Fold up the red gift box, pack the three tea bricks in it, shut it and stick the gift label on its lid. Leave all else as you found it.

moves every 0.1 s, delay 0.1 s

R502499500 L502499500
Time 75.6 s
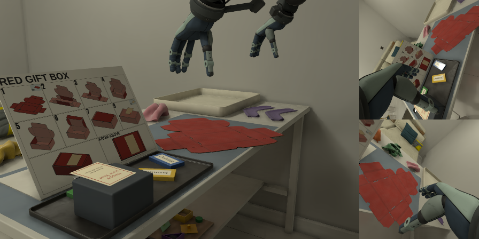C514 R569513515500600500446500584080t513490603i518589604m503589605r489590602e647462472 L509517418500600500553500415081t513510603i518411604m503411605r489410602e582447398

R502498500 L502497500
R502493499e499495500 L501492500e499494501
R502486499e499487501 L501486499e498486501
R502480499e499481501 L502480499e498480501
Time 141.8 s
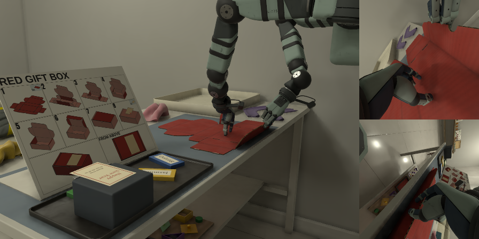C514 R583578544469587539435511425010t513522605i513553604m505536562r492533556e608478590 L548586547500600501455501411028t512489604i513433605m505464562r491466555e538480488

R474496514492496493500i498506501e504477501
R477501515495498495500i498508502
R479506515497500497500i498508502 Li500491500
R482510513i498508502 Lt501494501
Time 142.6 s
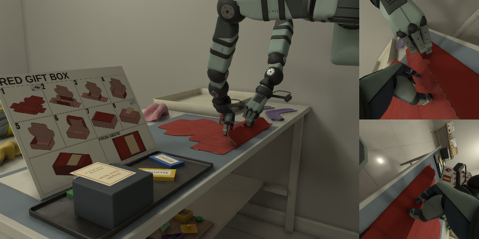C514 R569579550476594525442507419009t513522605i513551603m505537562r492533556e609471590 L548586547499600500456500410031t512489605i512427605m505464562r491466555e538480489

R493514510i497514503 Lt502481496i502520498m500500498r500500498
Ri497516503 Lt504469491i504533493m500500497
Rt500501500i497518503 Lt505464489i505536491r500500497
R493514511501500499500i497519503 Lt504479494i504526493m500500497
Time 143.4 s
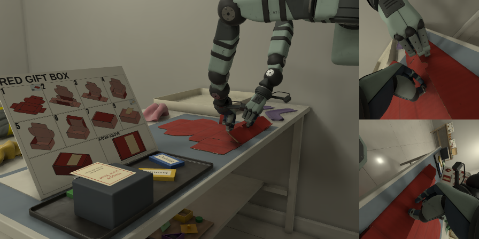C514 R568580550476594525442506419010t513521604i513551603m505537562r492533556e608472590 L549586547500600502455502410000t514468601i515451602m505464561r491467555e538481488

Ri497525503 Lt498527502i497469500
Ri497526503 Lt498525500i497472498
Rt500502500 Lt499522499i499478497
Ri497527502 Lt499520500i501507501
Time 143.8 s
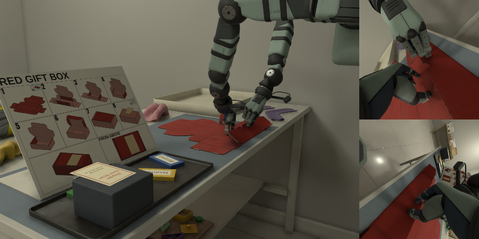C514 R568580550475594524442506419010t513521604i513551604m505537562r492533556e608472590 L549586548500600502455502411032t513485604i511419605m505464562r491466555e538481489

Rt500501500i497528502 Li502517502
Rt500499500 Li501517502
Ri497529501 Lt499517499
Lt498517499i500507500
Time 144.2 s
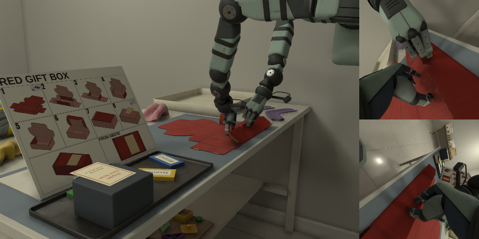C514 R569580550475594524442505418008t513523604i513552604m505537562r492533556e609472590 L550586549499600501455500411031t513489604i512427605m505464562r491466555e538481489

Ri497530501 Li501507500
Ri497530501
Lt500512499i502506499
Lt500511499
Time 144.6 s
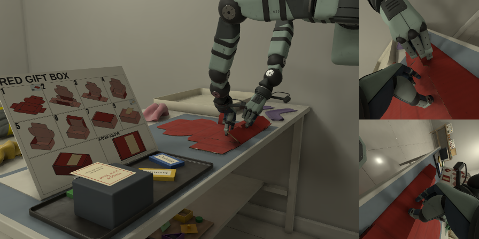C514 R568580551475594524442505418011t513522604i513556604m505537562r492533556e609472590 L549586549499600501456501410033t512493604i512430605m505464562r491466555e538481489

Lt501509500i502506500
Ri498525501 Lt501508500
Lt501507500
Lt501506499
Ri498525501 Lt501505500
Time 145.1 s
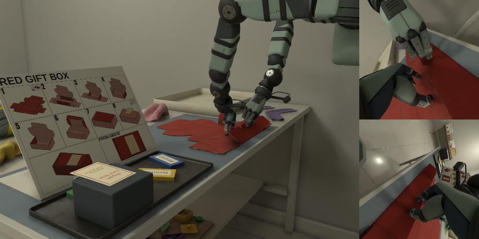C514 R568580551475594524442505418011t513522604i513556604m505537562r492533556e609472590 L549586548499600501455501410031t512492604i513433605m505464562r491466555e538481489

Ri498525501
Lt502503500
R496510506 Li500504500
R499502503i498524501 Lt502502500
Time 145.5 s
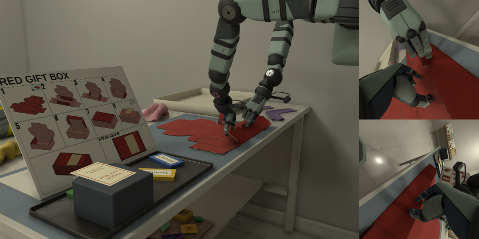C514 R568580551475594524442505418011t513522604i513556604m505537562r492533556e609472590 L549586548499600502455502410031t512491603i513432605m505464562r491466555e538481489

R503496498 Lt502501501
R508491492 Lt502500501
R514490489502501500500i500506500 Lt502499501
R517493488503500503500i500497501 Lt501499501
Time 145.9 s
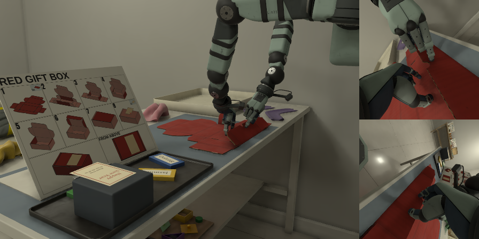C514 R570578551476594525442507419021t513522604i511575606m505537562r492533556e609469590 L549586548501600502455502411031t513491603i514432605m505464562r491466555e538480488

R517498487505501505500i501491501 Lt501498501
R516502488506504505500i501488500e497516499 Li499506500
R514504488506506504500i501486499e496519499 Lt501498501
R512505490506506504500i501488499e494520496 Li498507500
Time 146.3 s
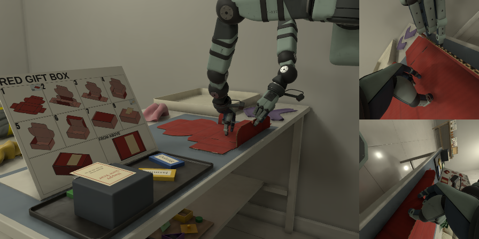C514 R578576545471590532439509421019t513522604i512570607m505537562r492533556e609471590 L549586548500600502455502411030t513490603i514431605m505464562r491466555e538480489

R508505493504504503500i500491499e495516497 Lt501497501
R504503497
Lt501497501
hold
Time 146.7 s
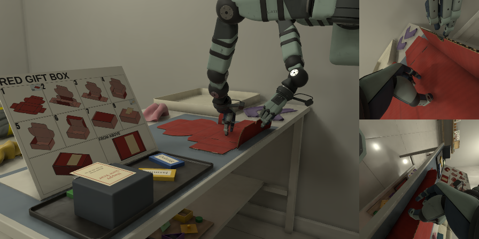C514 R582577542470587539434510426013t513522604i513558606m505536562r492533556e607477589 L549586548500600501455501411029t513489604i512432605m505464562r491466555e538480489

Li499507500
R501501503t500502500i500496500 L498511495t500496501
R505502508t500504500i500494500 L499502498
R510503515498500500500 L500494500
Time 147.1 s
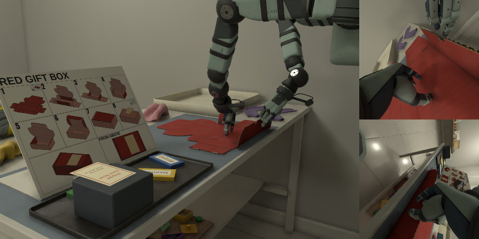C514 R582577543470587539434511425012t513522604i513557606m505536562r492533556e608477590 L549586548500600501455501411029t513489604i512432606m505464562r491466555e538480489

R517504521497499500500t500504500i501494500 L501488501i501505500
R523505526497498501500t500504500 L508486491501501501500t500502500i501498500
R526507530497498501500t500502500i500498500 L519493471502505503500i501495500
R526507532497499501500t500508498i501491497m500500499r500500499 L522500461503506504500t499503500
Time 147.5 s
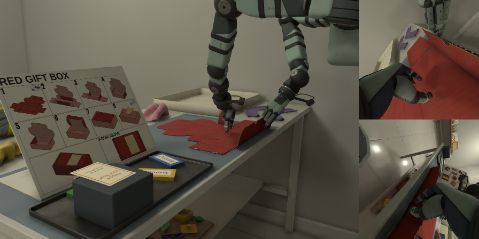C514 R588579552469588536435508424004t513527604i513550606m505537562r492533556e617479598 L550582547500600500455500411023t513486605i512438606m505464562r491466555e538475488

R525506532497499500500t500501500i500499500m501500500r500501500e537498519 L520504464502506504500i500497500
R520507528497498500500t500502499i500497499 L515509475501504503500
R512508524t499498501i499504501 L510514487501502501500
R504508517499499500500t500499501 L505516493
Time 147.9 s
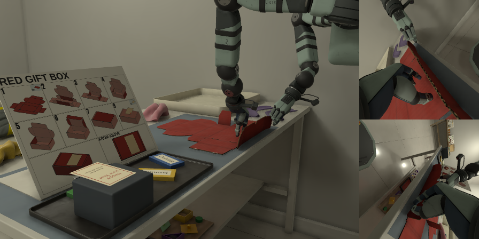C514 R598582565468590531437504423000t513531604i514546605m506536562r492534555e632479606 L558583534494600504448500415028t513489605i513433606m505464562r491466555e536472485

R497506509r500499500 L502515496
R495505504 L500516496t501499500
Lt502498500
L499516495t502497500i501498500
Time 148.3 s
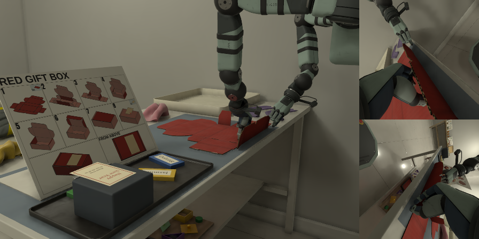C514 R598584570467590530438503422000t513529605i513549605m506537562r492534555e634479607 L559586533494600505448501415030t511491605i512434605m505464562r491466555e536475485

Lt503496500
L499516495
hold
Rr500501500 Lt504495501i502498501
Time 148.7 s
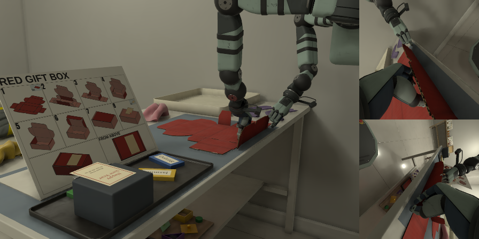C514 R598585570467590530438503422000t513530605i513549605m506537562r492533555e633479607 L559586533494600505448501415030t511491604i512433605m505464562r491466555e536475485

R499500499
Lt504494501
Li502497501
R500499499 Lt504493500
Li501497501
Lt504493500
R498500501
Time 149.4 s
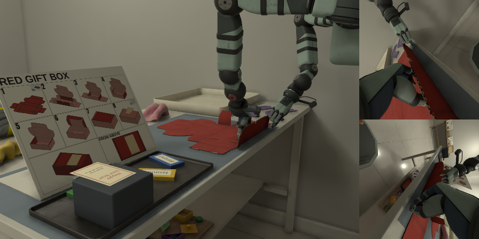C514 R598584570468590530438503422001t513529605i513549605m506537562r492534555e633479607 L559586533494600505448501415030t512491604i513433605m505464562r491466555e536475485

R494500503 Lt504493501
R489501504r500499501 Lt504492501
R486501506499500501500
R486501508498499503500t500499500i500502500 Lt504492500
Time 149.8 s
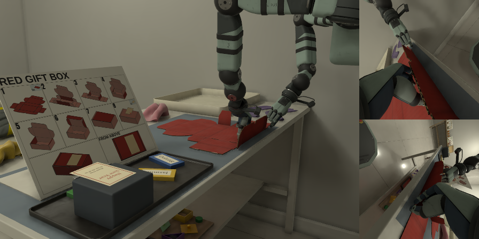C514 R596585571468590530438503422001t513529605i513549605m506537562r492534555e632479606 L559586533494600505448501415030t512490605i513433606m505464562r491466555e536475485

R487500508498498504500t500498500
R488500506497498504500t500499500
R488500505496498503500t500496500i499504500
R488500505495497502500t500499500i500501500r501501500 Lt504492500i500497500
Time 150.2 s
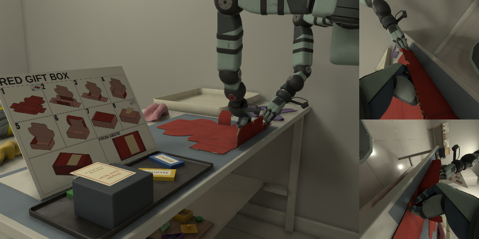C514 R590585573462589526439497420002t513528605i513550605m506537562r491533556e632479606 L559586533494600505448501415029t512490605i513432606m505464562r491466555e536475485

R488499504493497500500t500496500i500504500r501501499
R487498503490497497500t500499500i500501500 Lt504491499
R486498502487498492500t500496500i499504500
R486498501484498488500t500499500i499501500m499500500r499500500 Lt505491500
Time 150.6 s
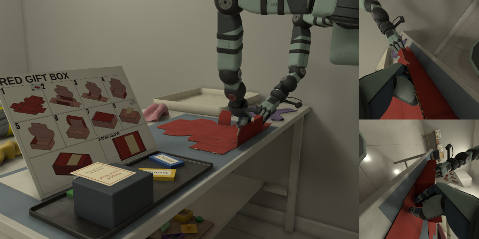C514 R585584575461591515443489419007t513525605i513553605m506536562r492534555e631479606 L559586533493600504448500415029t512490605i513432605m505464562r491466555e536475485

R487498498483499484500t500496500i500504500 Lt505491500
R487498496486501481500t500499500i500501500
R487494489497510479500t500496500i500504500
R488490483508521478500t500499500i500502500 Li500498501
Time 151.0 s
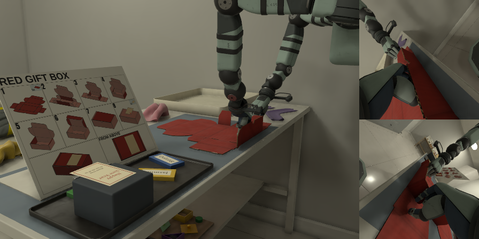C514 R581584573482598493441483421011t512522605i513556605m505536562r491534555e626477603 L559586533494600505447501415029t512490604i513432605m505464562r491466555e536475485

R495490481508535484500t500496500i499506500 Lt505490500
R503492483504545492500t500499500i499503500
R507495483501547498500t500496500i499506500e502500501 Lt506491500
R506496482500544501500t500499500i500503500 Li501500500
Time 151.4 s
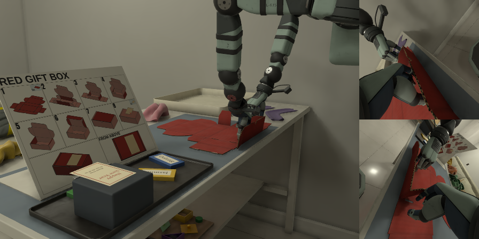C514 R579580566505600502410505457016t512520605i512560605m505536562r491534555e619467598 L559586532494600505447501415029t512488604i512431606m505464562r491466555e536475485

R503498482500538501500t500496500i500506500
R499499482500533501500t500493500i500507500
R496500482500529501500t500499500i500499500 Lt506490500
R494500484500527501500t502505499i501498500 Lt506490500
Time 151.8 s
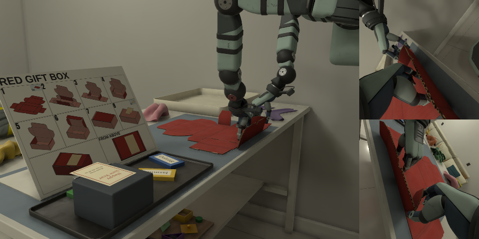C514 R581579560504600500400504508021t512516605i512564605m505536562r491534555e613470594 L559586533494600505447501415029t512489604i513432605m505464562r491466555e536475485

R494500488499524502500t502516497i502486498m500500499r500500499
R495500493494520507500t503528492i504475493m501500497r500500497 Li500500501
R498500497490515510500t504536484i505466485
R500501501493508506500t504530485i503474487m500500497
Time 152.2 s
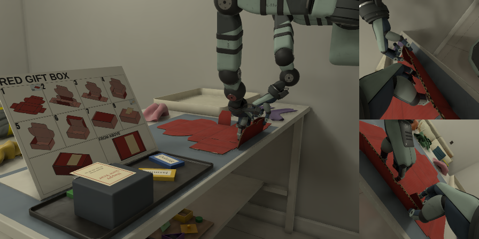C514 R578578553498600495411500546007t513526603i514554604m505536561r491534554e604476586 L559586532493600505447501415029t512488604i513431605m505464562r491466555e536475485

Rt503521491i501485494m500500497r500500498 Li501501500
R499500501t503520491i501487495r500500498 Lt507490500
Rt504521490i502485493m500500498r500500498
R499501501500500500500t503513495i502490496m500500497r500500498
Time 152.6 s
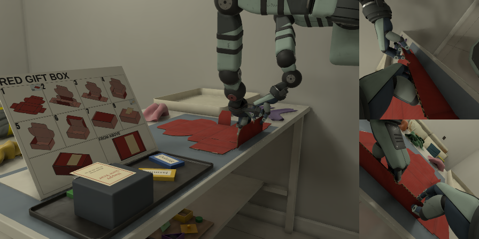C514 R578578553491599489415499553000t513533602i514548602m505537557r491534551e606477588 L559586533493600505447501415029t512489605i513432605m505464562r491466555e536475485

Rt503512495r500501498 Li500501500
Rt503513495m500500498r500501498
R500501500t502509496i501492497r500500499
R500501500500500501500t500502499i500498499m500500501r500499501 Li500502500
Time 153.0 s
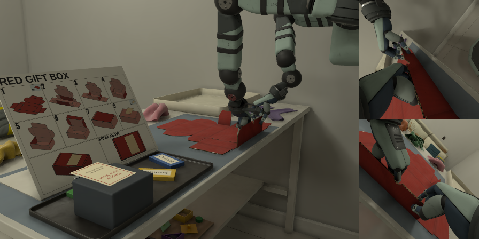C514 R578578553491599489415498553000t513533602i514549603m506537554r491535549e606477588 L559586533493600504447500415029t512489605i513432605m505464562r491466555e536475485

Rt500499500i500501500
R497501503
R493501505 Li500502501
R491498506t500501500i500501500 Lt507490499
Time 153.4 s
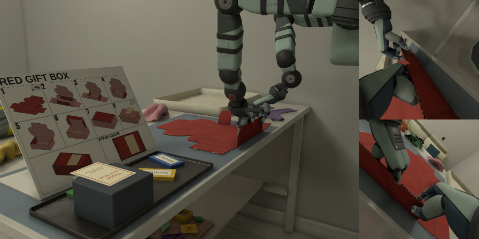C514 R578578554491599489415498553001t513529603i514550603m506537555r491534550e606477588 L559586533493600504447500415029t512489605i513432605m505464562r491466555e536475485

R492492506t500501499i500503500
R495480509t500495499i499510501m500500502r500500502e509482507
R499472510t500490500i499518502m500501503r500500504e512477509
R501480507t500487500i499522502m500500505r500500504
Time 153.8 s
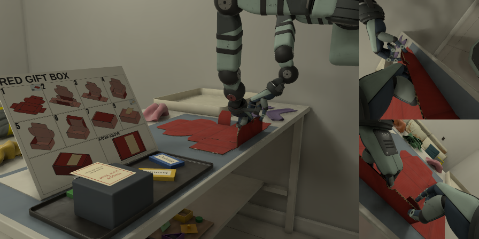C514 R576573556491599489415498553016t512518604i513557604m506537556r491534551e608473590 L559586533494600505447501415029t513489604i513432606m505464562r491466555e536475485

Rt500486500i500513501m500500505r500500503
Rt500493500i500504500r500500502 Lt507489499
Rt500499500i500498500
Ri500497500m500500501
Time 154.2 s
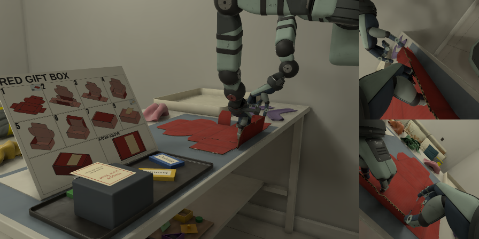C514 R576570557490599489415498553036t512506604i513573605m506537561r491534555e610469591 L559586533494600505447501415029t512489604i512432606m505464562r491466555e536475485

Ri500498500 Li500502500
Lt507489500
R500501501
hold
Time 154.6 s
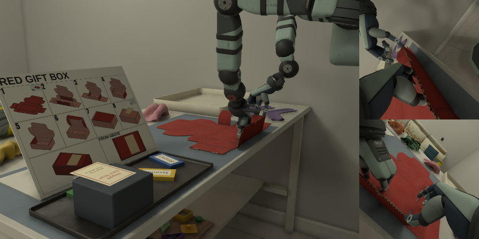C514 R576570557490599489415498553033t512508604i513571605m506537562r491534555e610469591 L559586533494600505447501415029t512489604i512432606m505464562r491466555e536475485

hold
R504492510501499498500 Li501503500
R510485522501498495500t500502500i500498500
R513487537501495491500t500506500i500495500 Lt508488500
